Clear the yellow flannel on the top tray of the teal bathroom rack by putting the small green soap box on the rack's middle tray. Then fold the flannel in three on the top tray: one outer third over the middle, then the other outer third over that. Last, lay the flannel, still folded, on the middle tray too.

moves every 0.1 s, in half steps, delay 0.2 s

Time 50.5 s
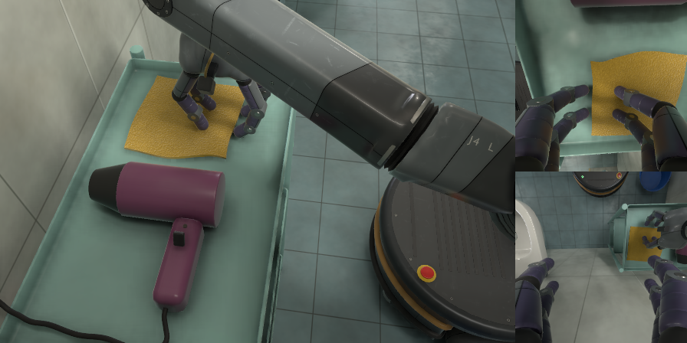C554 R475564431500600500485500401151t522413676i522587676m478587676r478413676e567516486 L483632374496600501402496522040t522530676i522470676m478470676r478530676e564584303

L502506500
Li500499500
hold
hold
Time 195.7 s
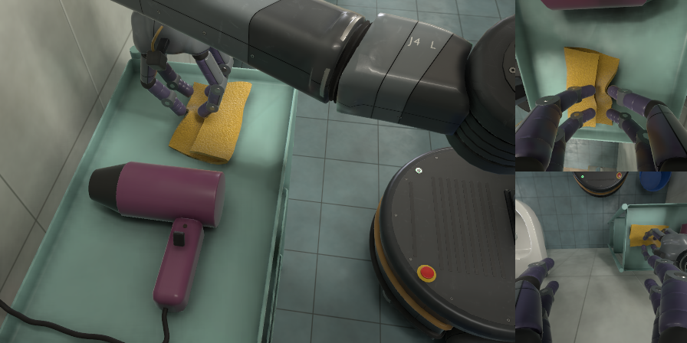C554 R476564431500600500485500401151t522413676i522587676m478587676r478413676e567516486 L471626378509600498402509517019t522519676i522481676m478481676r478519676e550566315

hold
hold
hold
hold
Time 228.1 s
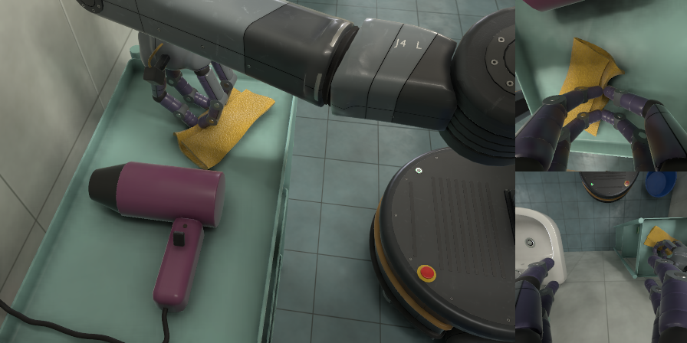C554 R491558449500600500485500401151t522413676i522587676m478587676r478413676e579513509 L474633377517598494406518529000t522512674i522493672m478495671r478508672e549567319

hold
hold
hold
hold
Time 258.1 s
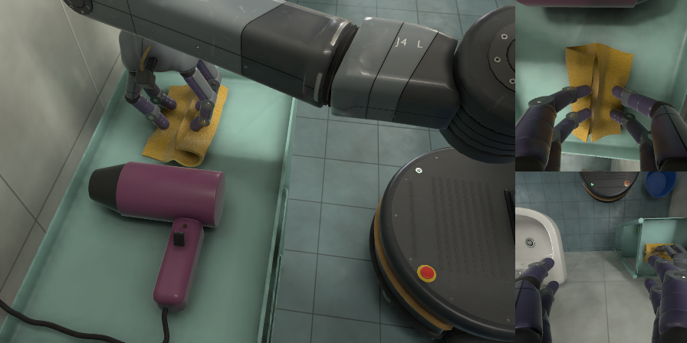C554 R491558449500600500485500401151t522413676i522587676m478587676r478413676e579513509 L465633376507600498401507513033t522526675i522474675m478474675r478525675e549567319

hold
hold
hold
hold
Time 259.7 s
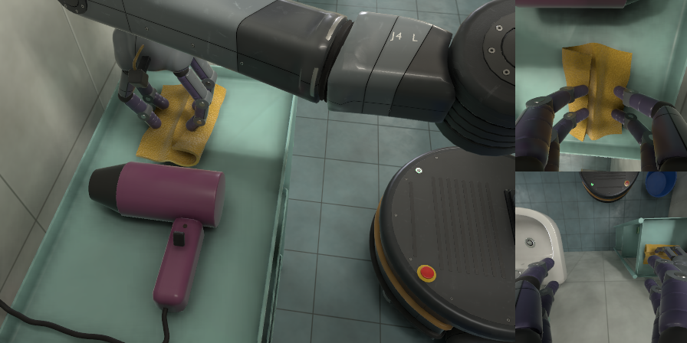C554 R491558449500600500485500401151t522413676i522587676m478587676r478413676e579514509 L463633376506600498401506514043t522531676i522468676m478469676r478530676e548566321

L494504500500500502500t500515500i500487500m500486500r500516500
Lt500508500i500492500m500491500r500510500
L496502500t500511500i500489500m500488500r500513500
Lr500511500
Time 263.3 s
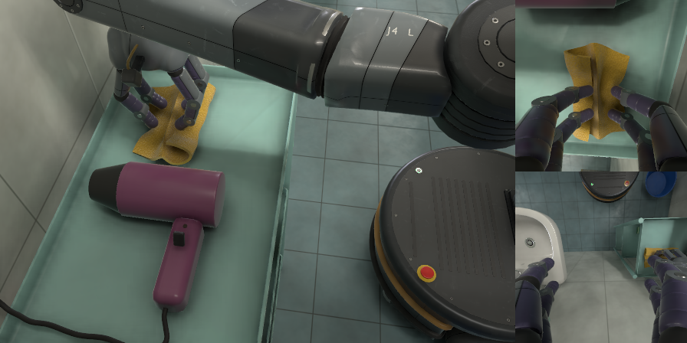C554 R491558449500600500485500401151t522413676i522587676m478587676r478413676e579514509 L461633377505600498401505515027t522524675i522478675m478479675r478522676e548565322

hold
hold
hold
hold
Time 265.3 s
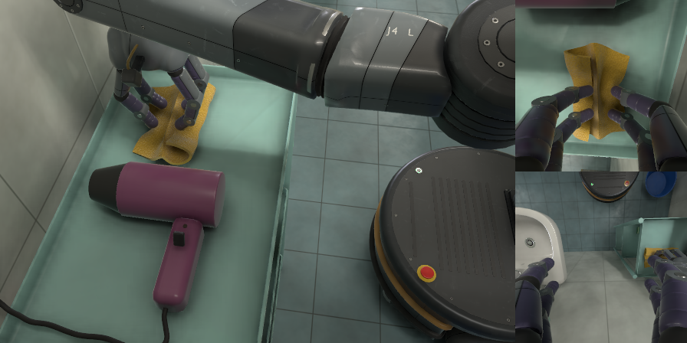C554 R491558449500600500485500401151t522413676i522587676m478587676r478413676e579514509 L461633377505600498401505515027t522524675i522478675m478479675r478522676e548565322

hold
hold
hold
hold
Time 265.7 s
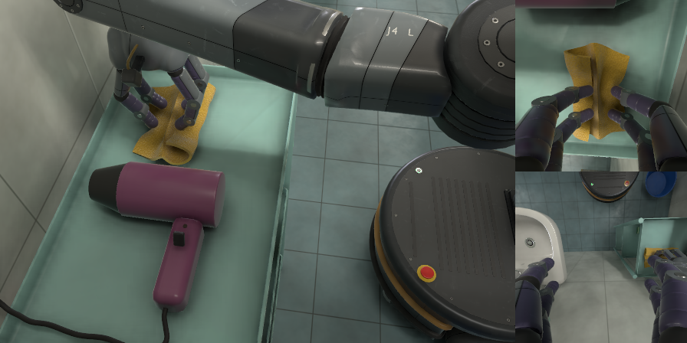C554 R491558449500600500485500401151t522413676i522587676m478587676r478413676e579514509 L461633377505600498401505515027t522524675i522478675m478479675r478522676e548565322

hold
hold
hold
hold
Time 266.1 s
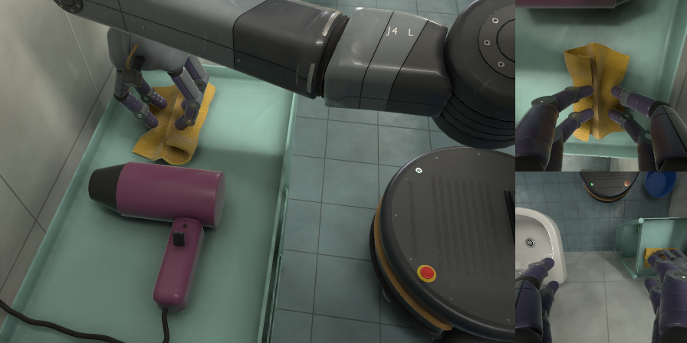C554 R491558449500600500485500401151t522413676i522587676m478587676r478413676e579514509 L461633377505600498401505515027t522524675i522478675m478479675r478522676e548565322

hold
hold
hold
hold
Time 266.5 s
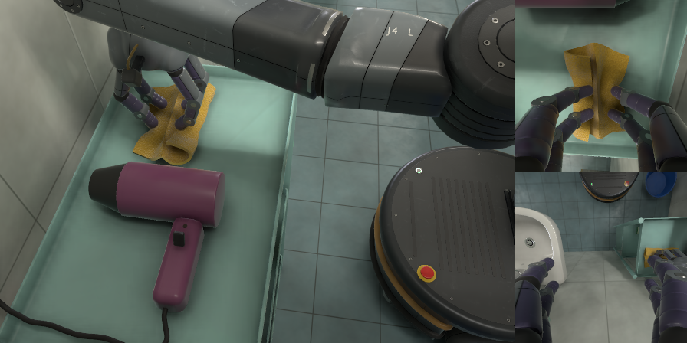C554 R491558449500600500485500401151t522413676i522587676m478587676r478413676e579514509 L461633377505600498401505515027t522524675i522478675m478479675r478522676e548565322

hold
L500496500
L500488500t500497500i500503500m500503500r500497499
L500482500t500494498i500508498m500508497r500492497
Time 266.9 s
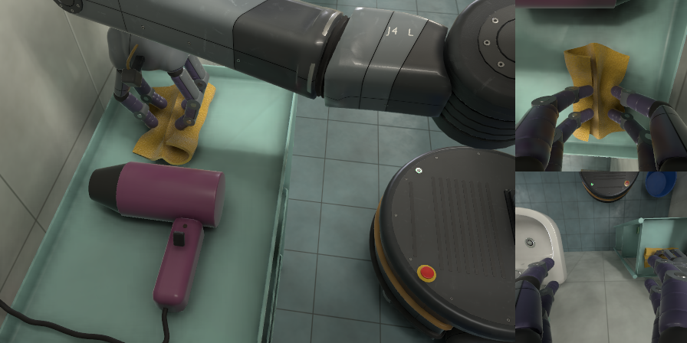C554 R491558449500600500485500401151t522413676i522587676m478587676r478413676e579514509 L461633377505600498401505515027t522524675i522478675m478479675r478522676e548565322

L498478500t500494498m500508497r500491497
L494478500502502504500t500501501i500497501m500496501r500504501
L492484500
hold
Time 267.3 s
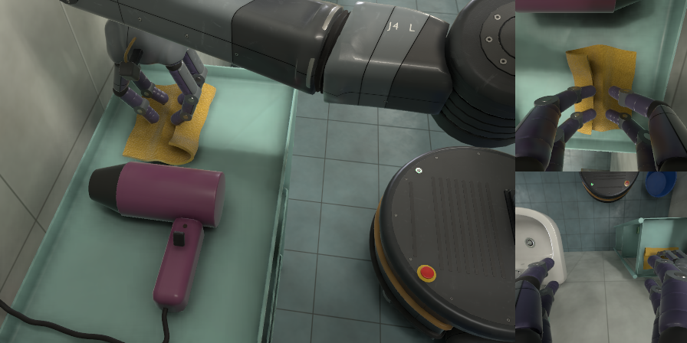C554 R491558449500600500485500401151t522413676i522587676m478587676r478413676e579514509 L460629377505600498401505515017t522520674i522484674m478484673r478516674e547564322

Li500497501
hold
hold
hold
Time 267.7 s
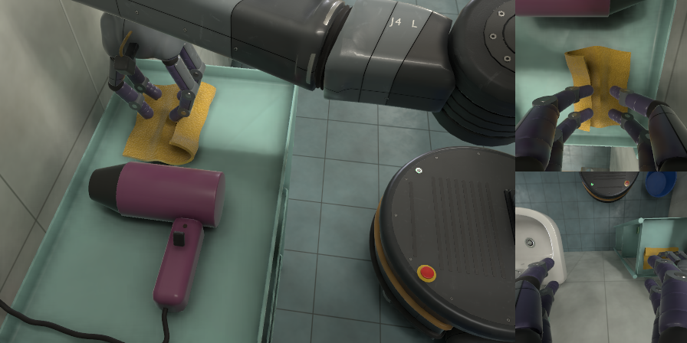C554 R491558449500600500485500401151t522413676i522587676m478587676r478413676e579513509 L459627377503600499401503516025t522523676i522478676m478477676r478523676e547564321

hold
hold
hold
hold
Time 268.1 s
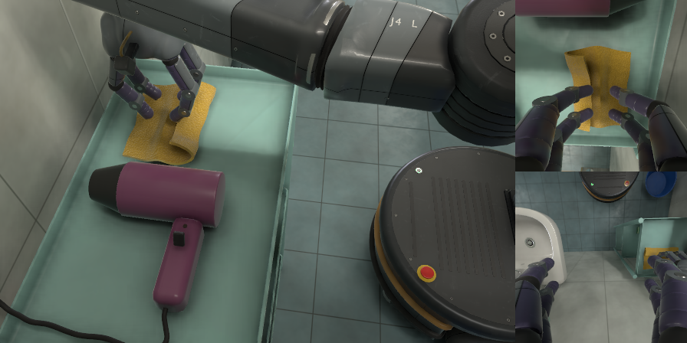C554 R491558449500600500485500401151t522413676i522587676m478587676r478413676e579513509 L459627377503600499401503516026t522523676i522477676m478477676r478523676e547564321

hold
hold
hold
hold
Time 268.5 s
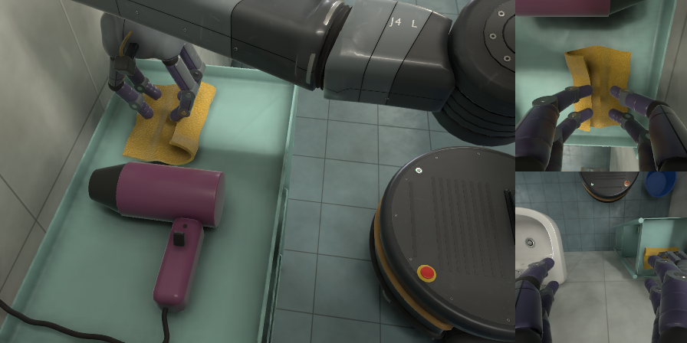C554 R491558449500600500485500401151t522413676i522587676m478587676r478413676e579514509 L459627377503600499401503516026t522523676i522477676m478477676r478523676e547564321

hold
hold
hold
hold
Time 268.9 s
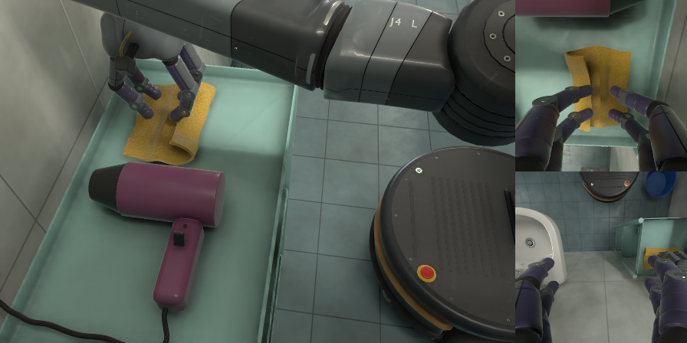C554 R491558449500600500485500401151t522413676i522587676m478587676r478413676e579514509 L459627377503600499401503516026t522523676i522477676m478477676r478523676e547564321

hold
hold
hold
hold
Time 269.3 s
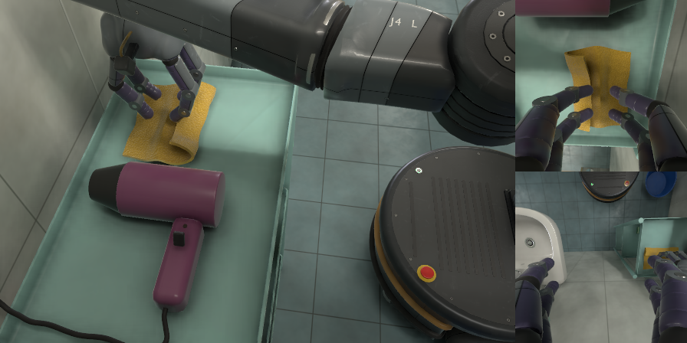C554 R491558449500600500485500401151t522413676i522587676m478587676r478413676e579514509 L459627377503600499401503516026t522523676i522477676m478477676r478523676e547564321

hold
hold
hold
hold
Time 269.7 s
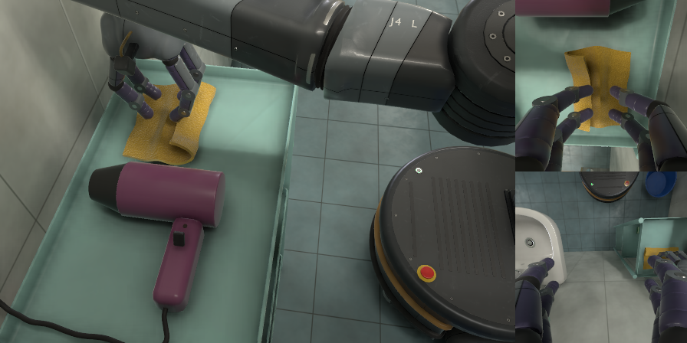C554 R491558449500600500485500401151t522413676i522587676m478587676r478413676e579514509 L459627377503600499401503516026t522523676i522477676m478477676r478523676e547564321

hold
hold
hold
hold
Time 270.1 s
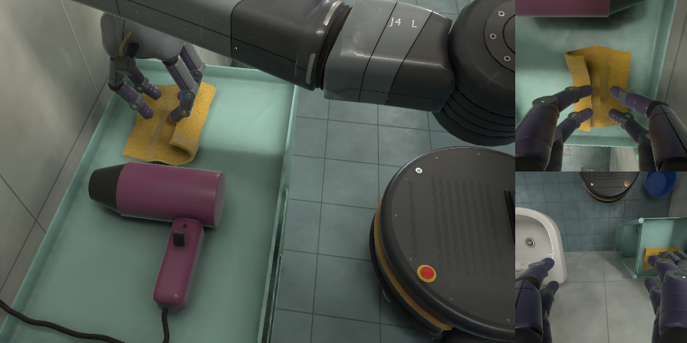C554 R491558449500600500485500401151t522413676i522587676m478587676r478413676e579514509 L459627377503600499401503516026t522523676i522477676m478477676r478523676e547564321

hold
L490500500502496508500
L480502498504494514500
L478502496502494518500
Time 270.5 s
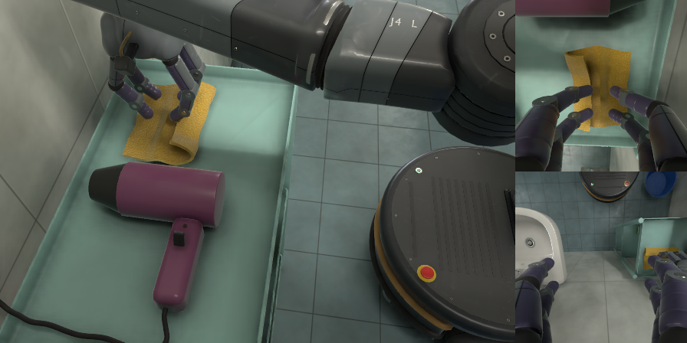C554 R491558449500600500485500401151t522413676i522587676m478587676r478413676e579514509 L459627377503600499401503516026t522523676i522477676m478477676r478523676e547564321

L480502500502494518500
L482510502502496512500
L484520502502500506500
L486520506500506504500
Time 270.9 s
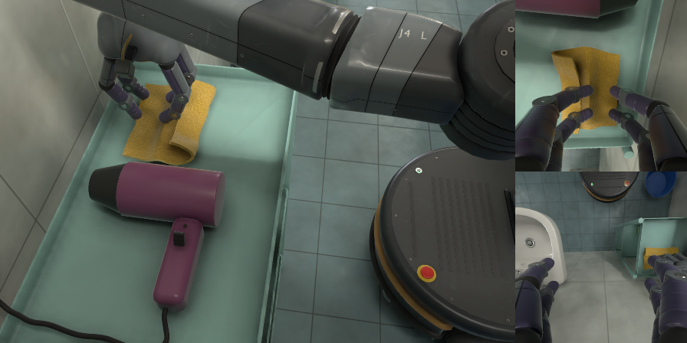C554 R491558449500600500485500401151t522413676i522587676m478587676r478413676e579514509 L454628377491600501401491511026t522523676i522477676m478477676r478523676e549564317

L490514504500508502500
L492508504500508502500
L494506502500506502500
L498506502500504502500
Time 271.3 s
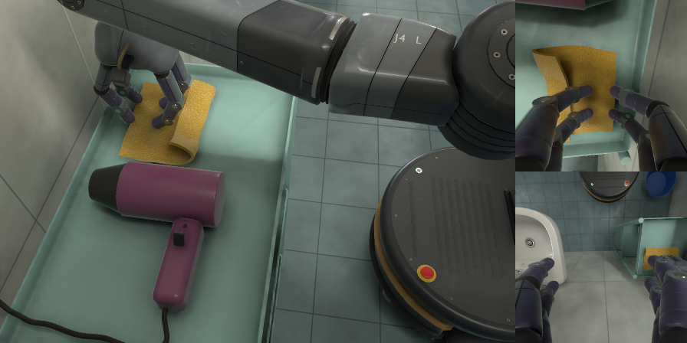C554 R491558449500600500485500401151t522413676i522587676m478587676r478413676e579514509 L451632378488599502402488514026t522523676i522477676m478477676r478523676e549566319

L500506500500502502500t500502500i500497500m500498500r500502500
L502506498m500497500
L506504498t500504500i500494500m500495500r500504500
L512504498t500504500i500493501m500493501
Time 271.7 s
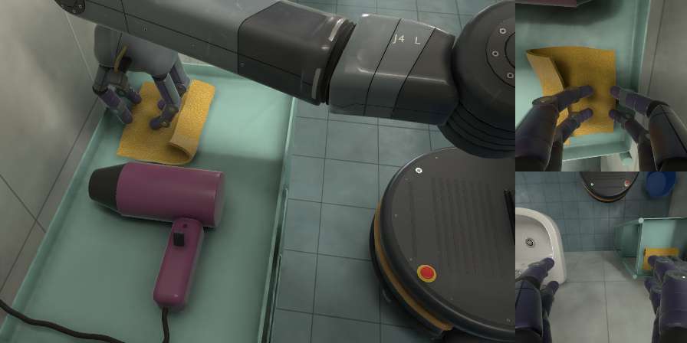C554 R491558449500600500485500401151t522413676i522587676m478587676r478413676e579513509 L450632378487599502402487517026t522523676i522477676m478477676r478523676e549566319

L516504496t500504500i500492501m500492501r500504500
L518504496500500498500t500504500i500491501m500491501r500504500
L518504496500500496500t500504500i500490501m500490501r500504500
L518504496t500504500i500489501m500490501r500504500
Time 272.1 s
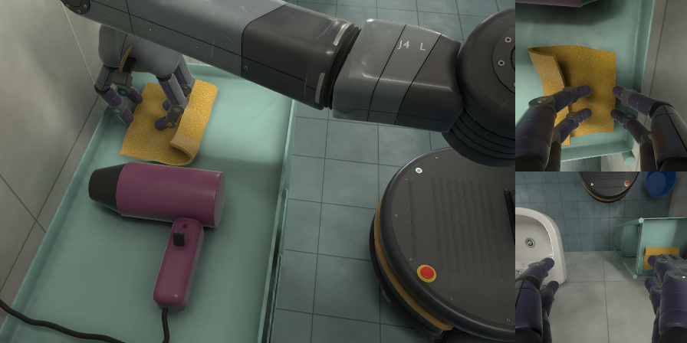C554 R491558449500600500485500401151t522413676i522587676m478587676r478413676e579514509 L452632378486599502403486517035t522528676i522474675m478474675r478527676e549566317

L518506496i500491501m500491501r500503500
L516506498500500496500
L512506498
L508506498m500497501
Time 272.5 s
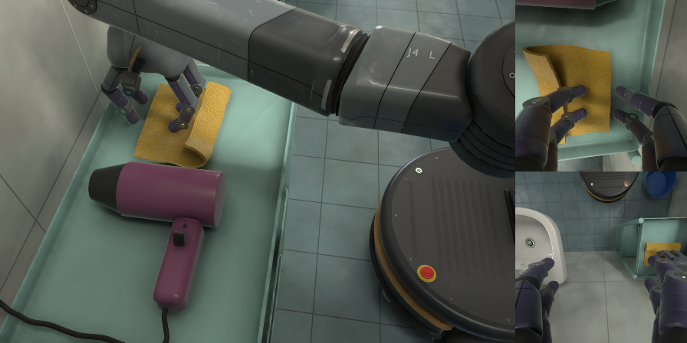C554 R491558449500600500485500401151t522413676i522587676m478587676r478413676e579514509 L456632377488599502402488517047t522532676i522466676m478466676r478532676e551567314

Li500497501
Li500498501m500499501
Li500499501m500500501
hold
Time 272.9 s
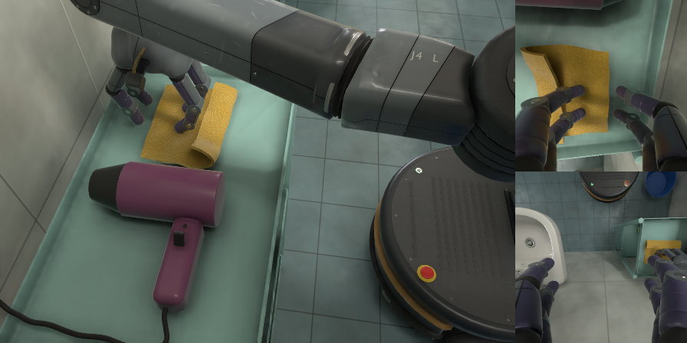C554 R491558449500600500485500401151t522413676i522587676m478587676r478413676e579514509 L457632377489599502402489518049t522533676i522464676m478464676r478532676e551567314

L500508500498500498500i500500501m500501500
L498510500496500492500
L498510500496500486500i500500501m500501500
L498512500496500484500i500500501m500501500
